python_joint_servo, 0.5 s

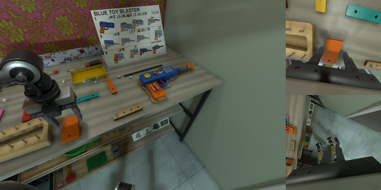R joints -6 132 34 111 -42 94 -126, 322 -269 288, 0 0 -100, -26 -97 0, 15. L joints 79 88 -82 138 -93 88 -94, 282 314 37, 0 0 -100, 59 -80 0, 62. Torso joints 306. Base. Head 12 45. Camera 119 17 381, 69 15 -71, 21 -98 0
right.servo_j([-0.110, 2.300, 0.599, 1.942, -0.742, 1.636, -2.207])
right.gripper.move(0.015)
left.servo_j([1.379, 1.541, -1.435, 2.401, -1.619, 1.537, -1.646])
left.gripper.move(0.062)
torso.move(0.306)
base.move(0.000, 0.000, 0.000)
head.move(0.211, 0.785)

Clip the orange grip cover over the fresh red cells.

left.servo_j([1.355, 1.559, -1.453, 2.408, -1.648, 1.505, -1.667])
